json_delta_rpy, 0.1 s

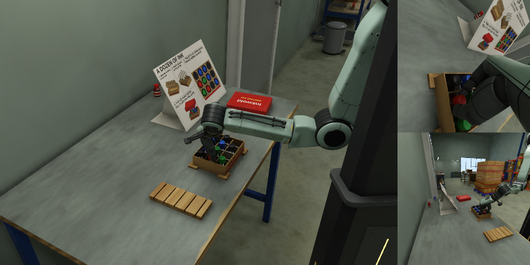R 287 397 71, 3 -22 -97, 97 23 -2, 9, tips 21 36 148, 22 74 151, 8 54 76, -13 51 67. Base. Camera -714 490 842, 83 -4 -56, -5 -100 -1

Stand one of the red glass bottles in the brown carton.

{"arm": {"position": {"x": 0.0, "y": 0.1, "z": -1.0}, "grip": 0.00, "thumb": {"thumb_x": 0.0, "thumb_y": -6.0, "thumb_z": 2.0}, "index": {"index_x": -1.0, "index_y": 7.0, "index_z": 3.0}}}
